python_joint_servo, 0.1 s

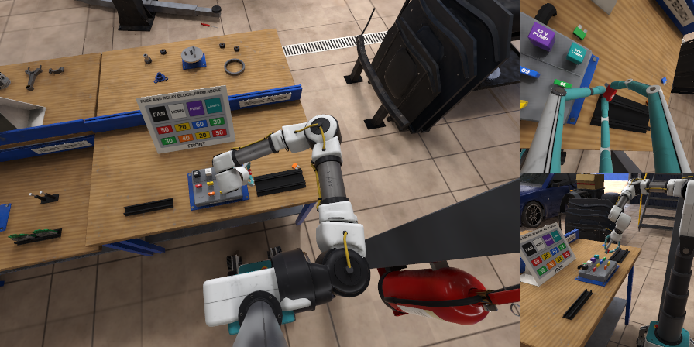R joints 90 15 -114 104 -124 85 11, 511 -42 97, 46 -27 -84, -13 -96 24, 20, tips 0 -11 196, 18 4 198, -19 5 198. Torso joints 496. Base. Camera 36 -16 1138, 40 -7 -91, -18 -98 0
arm.servo_j([1.577, 0.265, -1.988, 1.818, -2.161, 1.491, 0.196])
arm.gripper.move(0.020)
arm.move_thumb(0.000, -0.011, 0.196)
arm.move_index(0.018, 0.004, 0.198)
arm.move_middle(-0.019, 0.005, 0.198)
torso.move(0.496)
base.move(0.000, 0.000, 0.000)

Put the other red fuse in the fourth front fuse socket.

arm.servo_j([1.631, 0.228, -2.059, 1.913, -2.206, 1.423, -0.073])
arm.gripper.move(0.005)
arm.move_thumb(0.000, -0.012, 0.196)
arm.move_index(0.003, 0.002, 0.193)
arm.move_middle(-0.004, 0.003, 0.194)
